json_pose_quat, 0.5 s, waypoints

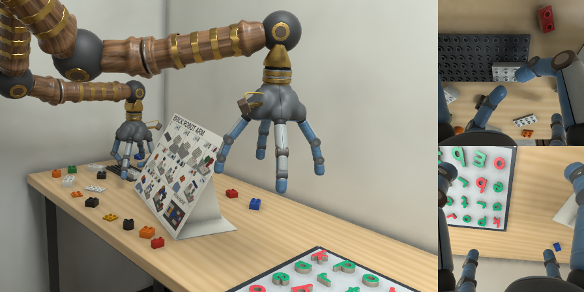R 630 25 269, 0 0 -100, 0 100 0, 195, tips 0 -110 179, 109 0 179, 0 109 179, -109 0 179. L 272 714 44, 0 0 -100, 99 -16 0, 26, tips 0 22 161, 135 0 166, 0 -24 161, -134 0 167. Base. Camera 429 -851 540, 10 96 -25, 99 -9 5
{"right": {"position": [0.630, 0.025, 0.269], "rotation": [0.002, 0.000, 1.000, 0.001], "gripper": 0.195, "thumb": [0.000, -0.110, 0.179], "index": [0.109, 0.000, 0.179], "middle": [0.000, 0.109, 0.179], "ring": [-0.109, 0.000, 0.179]}, "left": {"position": [0.272, 0.714, 0.044], "rotation": [0.002, -0.760, -0.650, -0.001], "gripper": 0.026, "thumb": [0.000, 0.022, 0.161], "index": [0.135, 0.000, 0.166], "middle": [0.000, -0.024, 0.161], "ring": [-0.134, 0.000, 0.167]}, "base": [0.000, 0.000, 0.000]}

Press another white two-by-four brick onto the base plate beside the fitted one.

{"right": {"position": [0.631, 0.026, 0.268], "rotation": [-0.001, 0.000, 1.000, -0.001]}, "left": {"position": [0.311, 0.744, 0.060], "rotation": [0.000, -0.921, -0.390, 0.000], "gripper": 0.029, "thumb": [0.000, 0.024, 0.162], "index": [0.146, 0.000, 0.157], "middle": [0.000, -0.024, 0.162], "ring": [-0.146, 0.000, 0.158]}}
